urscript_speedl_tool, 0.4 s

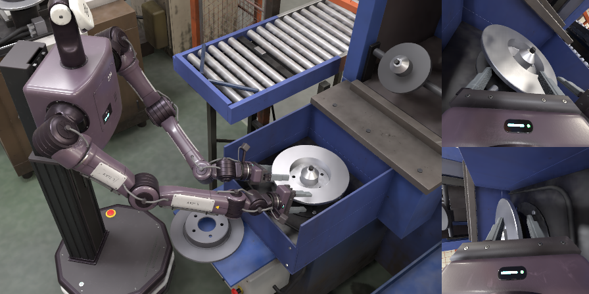R 284 1337 1023, 88 38 30, -26 89 -37, 50. L 205 1338 1156, 93 30 20, 33 -49 -81, 103. Camera 2149, 0 72 69, 100 0 0

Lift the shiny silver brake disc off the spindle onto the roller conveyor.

speedl(in_tool([0.001, -0.002, 0.027, 0.00, 0.00, 0.00]), a=5) # right
rq_move(139) # right
speedl(in_tool([0.000, 0.000, 0.025, 0.00, 0.00, 0.00]), a=5) # left
rq_move(16) # left
